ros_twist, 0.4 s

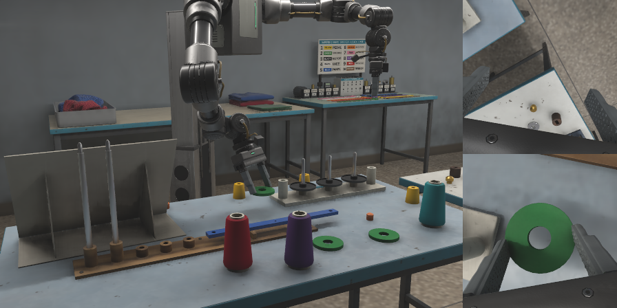R 267 -319 76, 43 -15 -89, -35 -94 -1, 71. L 573 263 328, 0 0 -100, 0 100 0, 110. Camera 649 -1589 485, -34 91 -22, 94 35 -2

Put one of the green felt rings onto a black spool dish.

right_twist: {linear: {x: 0.120, y: -0.073, z: 0.037}, angular: {x: 0.00, y: 0.01, z: -0.14}}
right_gripper: {position: 0.066}
left_twist: {linear: {x: 0.000, y: 0.000, z: 0.000}, angular: {x: 0.00, y: 0.00, z: 0.00}}
left_gripper: {position: 0.110}
